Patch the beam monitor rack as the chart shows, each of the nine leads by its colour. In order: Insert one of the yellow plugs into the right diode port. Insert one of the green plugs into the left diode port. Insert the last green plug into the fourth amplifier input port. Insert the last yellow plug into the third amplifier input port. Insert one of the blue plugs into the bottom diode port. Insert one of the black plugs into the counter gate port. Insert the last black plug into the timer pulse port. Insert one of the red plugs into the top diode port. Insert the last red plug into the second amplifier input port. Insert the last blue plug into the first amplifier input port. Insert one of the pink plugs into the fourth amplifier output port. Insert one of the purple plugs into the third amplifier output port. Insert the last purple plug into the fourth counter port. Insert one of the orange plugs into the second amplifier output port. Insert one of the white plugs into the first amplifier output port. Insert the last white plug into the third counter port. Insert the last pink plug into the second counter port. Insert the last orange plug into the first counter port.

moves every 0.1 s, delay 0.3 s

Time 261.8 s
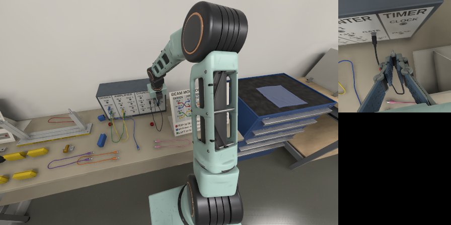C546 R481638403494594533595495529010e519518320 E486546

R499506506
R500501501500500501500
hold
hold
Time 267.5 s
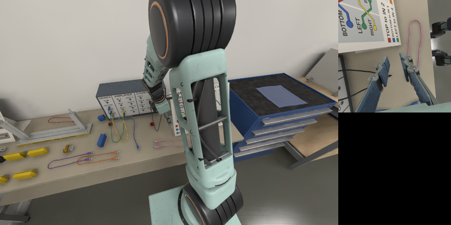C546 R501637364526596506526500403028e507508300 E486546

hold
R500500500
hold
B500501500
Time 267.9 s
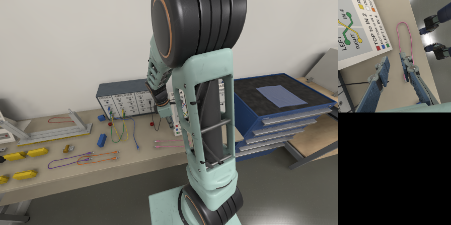C546 R503637361526597504516500401028e508507299 E486546

B501503500
B501505500
B501507500
B501509500
B502512500
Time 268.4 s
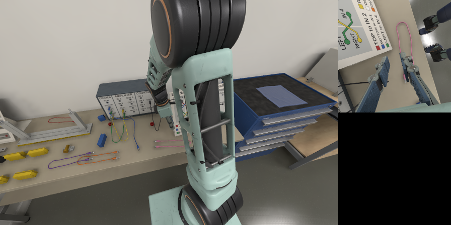C546 R503637361526596504516500401028e507507299 E486546

B502514500
B503516500
B503517500
B503519500
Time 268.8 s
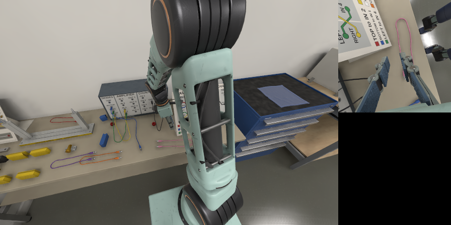C546 R503637361526597504516500401028e507508299 E486546

B503521500
B504523500
B504525500
B504527500
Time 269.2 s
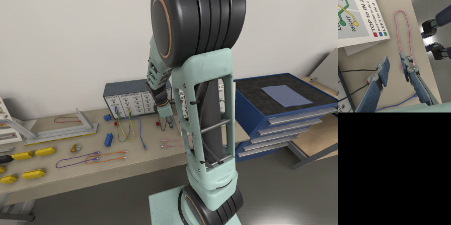C546 R503637361526596504516500401028e508508299 E486546

B504529500
B505530500
B505531499
B505532499
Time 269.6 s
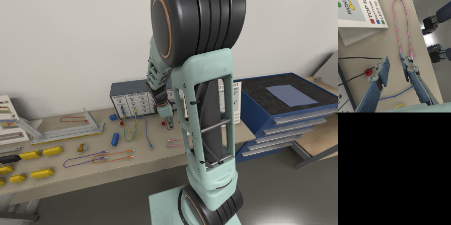C546 R503637361526597504516500401028e508508299 E486546

B505534500
B505535500
B506536500
B506537500
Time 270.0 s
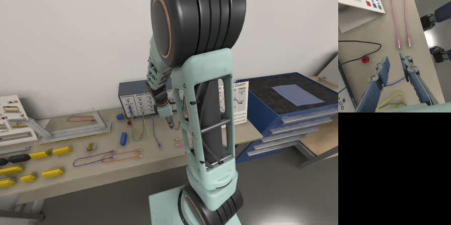C546 R503637361526597504516500401028e508508299 E486546

B506537500
B506538500
B506539500
B506540500
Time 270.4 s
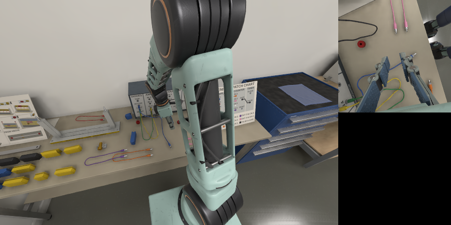C546 R503637361526596504516500401028e508507299 E486546

B506540500
B507540500
B507540500
B506540500
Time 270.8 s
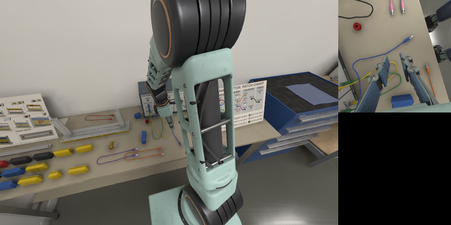C546 R503637361526596504516500401028e508508299 E486546

B506540499
B506540499
B506541500
B506541500
